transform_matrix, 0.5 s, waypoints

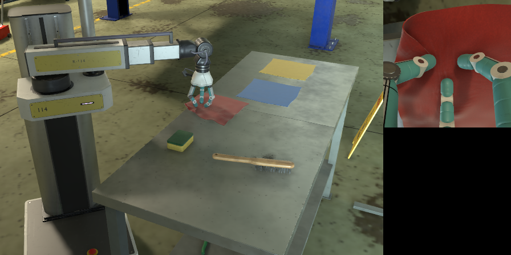R 109 594 15, 0 -2 -100, -12 99 -2, 33, tips 0 -25 146, 21 12 146, -21 12 146. Camera 1637 34 792, -83 28 -48, 32 95 0
matrix: -0.993 -0.120 -0.002 0.109 -0.120 0.993 -0.022 0.594 0.005 -0.021 -1.000 0.015; gripper: 0.033; thumb: 0.000 -0.025 0.146; index: 0.021 0.012 0.146; middle: -0.021 0.012 0.146

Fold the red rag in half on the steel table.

matrix: -0.993 -0.120 -0.007 0.111 -0.120 0.993 -0.010 0.592 0.009 -0.009 -1.000 0.015; gripper: 0.084; thumb: 0.000 -0.048 0.146; index: 0.049 0.028 0.145; middle: -0.043 0.025 0.147
